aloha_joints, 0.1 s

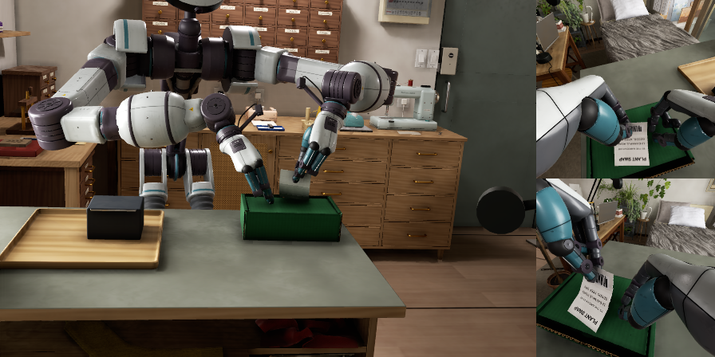R joints 95 28 -74 104 37 -69 94, 785 102 949, 8 46 -88, 99 -16 0, 0, tips 23 47 151, 25 70 153, 9 54 93. L joints 109 51 -80 94 86 -59 43, 810 170 1009, -22 -38 -90, -97 15 18, 0, tips 21 -51 153, 25 -65 154, 9 -56 78. Torso joints 435. Base. Camera 2190 -319 1361, -93 28 -24, 27 96 6
[1.903, 0.888, -1.395, 1.636, 1.502, -1.038, 0.753, 0.00, 0.021, -0.051, 0.153, 0.025, -0.065, 0.154, 0.009, -0.056, 0.078, 1.653, 0.489, -1.292, 1.813, 0.640, -1.212, 1.639, 0.00, 0.023, 0.047, 0.151, 0.025, 0.070, 0.153, 0.009, 0.054, 0.093, 0.435, 0.000, 0.000, 0.000]

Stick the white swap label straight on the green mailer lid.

[1.904, 0.887, -1.394, 1.633, 1.503, -1.039, 0.751, 0.00, 0.023, -0.064, 0.148, 0.027, -0.050, 0.148, 0.009, -0.056, 0.078, 1.648, 0.486, -1.298, 1.807, 0.631, -1.207, 1.640, 0.10, 0.019, 0.033, 0.154, 0.023, 0.078, 0.155, 0.009, 0.054, 0.093, 0.434, 0.000, 0.000, 0.000]
